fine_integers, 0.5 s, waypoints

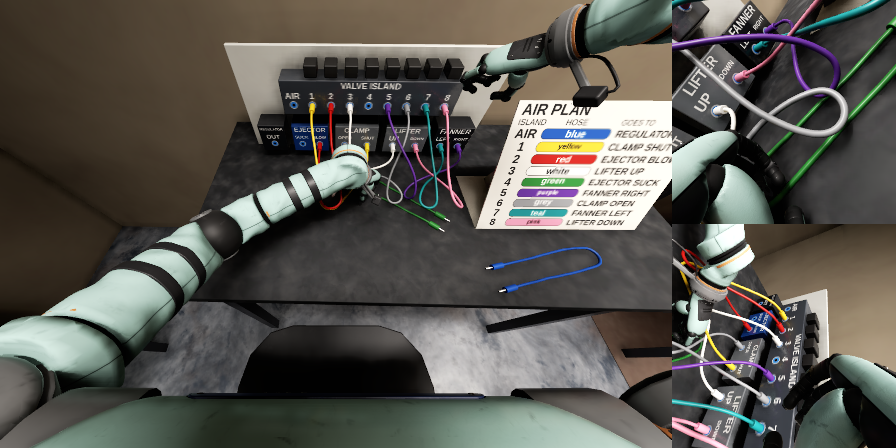R 546 -272 293, 43 -15 -89, 43 90 5, 14, tips 14 21 90, 14 57 91, 6 37 62. L 538 -96 11, 0 0 -100, -81 59 0, 12, tips 14 -22 91, 14 -57 92, 5 -36 62. Base. Head 0 52. Camera 123 -2 522, 53 0 -85, 0 -100 0
54575,-27171,29268,5984,25960,-744,1393,1435,2058,9029,1419,5742,9139,566,3678,6192,53751,-9556,1077,14217,-27988,9,1205,1420,-2207,9069,1421,-5697,9158,519,-3648,6224,0,0,0,10,9078

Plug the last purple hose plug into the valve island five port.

54562,-27178,29268,5984,25962,-742,1410,1423,2044,9034,1407,5736,9141,567,3711,6156,55187,-10424,830,14226,-27992,24,1208,1425,-2185,9079,1378,-5705,9157,517,-3650,6236,16,-2,1,19,9078
